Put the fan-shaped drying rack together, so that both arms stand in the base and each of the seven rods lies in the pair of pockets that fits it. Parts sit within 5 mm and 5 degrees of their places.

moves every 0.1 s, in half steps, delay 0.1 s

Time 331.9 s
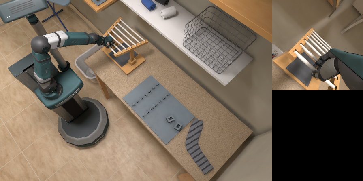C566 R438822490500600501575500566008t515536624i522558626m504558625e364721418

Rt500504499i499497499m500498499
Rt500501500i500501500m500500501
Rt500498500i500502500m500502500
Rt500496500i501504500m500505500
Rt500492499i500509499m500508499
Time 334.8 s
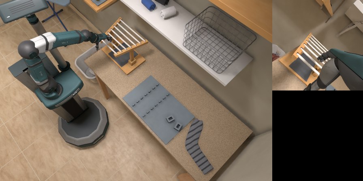C566 R429806482500600500574500567096t515489623i521603625m504606625e352716407

R460488462
R459492464
R462494467
R469496473
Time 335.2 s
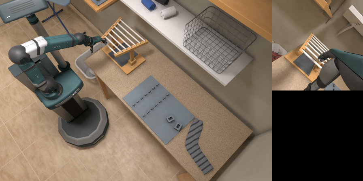C566 R420804474500600500574500567096t515488623i521605624m504606625e343715399

R478498481
R487500488
hold
hold
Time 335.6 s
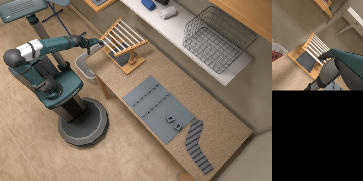C566 R416804470500600500574500567096t515488623i521605624m504606625e338715394

R500500500
hold
hold
hold
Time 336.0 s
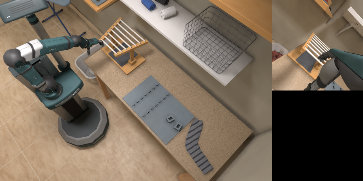C566 R416804470499600500574501567096t515488623i521605624m504606625e338715394

hold
hold
hold
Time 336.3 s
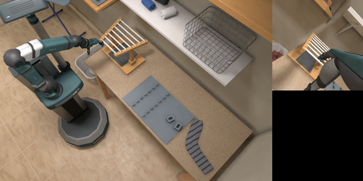C566 R416804470499600500574501567096t515488623i521605624m504606625e338715394

hold
hold
hold
hold
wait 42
done
